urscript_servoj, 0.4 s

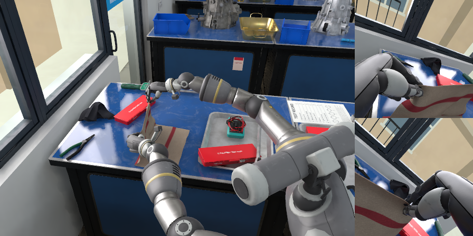R joints 116 73 -62 67 84 -37 -4, 829 -577 169, 46 -4 -89, 88 -8 46, 0, tips 14 30 106, 21 41 105, 5 41 105, -9 36 47, -18 35 42. L joints 123 -14 -84 55 30 -30 127, 809 -345 150, 10 -91 -40, -100 -9 -3, 0, tips 11 -33 106, 18 -42 106, 4 -41 106, -10 -38 103, -23 -40 92. Torso joints 80. Camera 502 497 845, 15 -81 -57, -98 -18 0
servoj([2.0223, 1.2734, -1.0740, 1.1781, 1.4679, -0.6383, -0.0694]) # right
rq_move(255) # right
set_thumb([0.014, 0.030, 0.106]) # right
set_index([0.021, 0.041, 0.105]) # right
set_middle([0.005, 0.041, 0.105]) # right
set_ring([-0.009, 0.036, 0.047]) # right
set_little([-0.018, 0.035, 0.042]) # right
servoj([2.1458, -0.2395, -1.4734, 0.9674, 0.5174, -0.5286, 2.2107]) # left
rq_move(255) # left
set_thumb([0.011, -0.033, 0.106]) # left
set_index([0.018, -0.042, 0.106]) # left
set_middle([0.004, -0.041, 0.106]) # left
set_ring([-0.010, -0.038, 0.103]) # left
set_little([-0.023, -0.040, 0.092]) # left
set_torso([0.080])

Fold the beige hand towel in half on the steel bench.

servoj([2.0685, 1.1330, -1.0416, 0.9842, 1.4856, -0.6471, -0.1915]) # right
set_thumb([0.014, 0.047, 0.100]) # right
set_index([0.018, 0.034, 0.103]) # right
set_middle([0.004, 0.035, 0.102]) # right
set_ring([-0.009, 0.036, 0.046]) # right
servoj([2.1284, -0.2557, -1.4686, 0.9207, 0.4454, -0.4750, 2.3225]) # left
set_thumb([0.014, -0.053, 0.099]) # left
set_index([0.017, -0.032, 0.101]) # left
set_middle([0.004, -0.037, 0.103]) # left
